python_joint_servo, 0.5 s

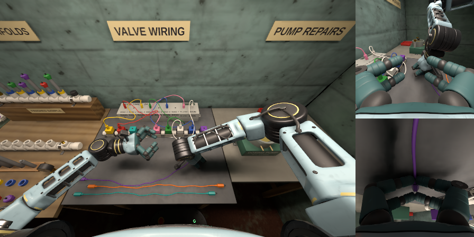R joints 84 16 -118 109 61 -87 64, 384 -92 1, 26 -34 -90, 79 61 0, 1, tips 19 -8 107, 19 9 107, -19 6 108, -19 -6 108. L joints -5 53 -22 117 139 -44 -6, 388 81 164, 21 -98 0, -98 -21 0, 39, tips 19 28 112, 19 -28 112, -19 -27 112, -19 28 112. Torso joints 693. Base. Head 0 49. Camera 130 1 591, 66 0 -75, 0 -100 0
right.servo_j([1.459, 0.286, -2.059, 1.907, 1.058, -1.524, 1.111])
right.gripper.move(0.001)
right.move_thumb(0.019, -0.008, 0.107)
right.move_index(0.019, 0.009, 0.107)
right.move_middle(-0.019, 0.006, 0.108)
right.move_ring(-0.019, -0.006, 0.108)
left.servo_j([-0.092, 0.928, -0.384, 2.041, 2.426, -0.762, -0.100])
left.gripper.move(0.039)
left.move_thumb(0.019, 0.028, 0.112)
left.move_index(0.019, -0.028, 0.112)
left.move_middle(-0.019, -0.027, 0.112)
left.move_ring(-0.019, 0.028, 0.112)
torso.move(0.693)
base.move(0.000, 0.000, 0.000)
head.move(-0.001, 0.850)

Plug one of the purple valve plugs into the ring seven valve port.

right.servo_j([1.505, 0.316, -2.010, 1.966, 1.109, -1.563, 1.104])
right.gripper.move(0.000)
right.move_thumb(0.018, -0.008, 0.107)
right.move_index(0.019, 0.007, 0.106)
right.move_middle(-0.019, 0.003, 0.106)
right.move_ring(-0.019, -0.004, 0.106)
left.servo_j([-0.114, 0.941, -0.355, 2.038, 2.445, -0.781, -0.111])
left.move_middle(-0.019, -0.027, 0.111)
left.move_ring(-0.019, 0.027, 0.112)
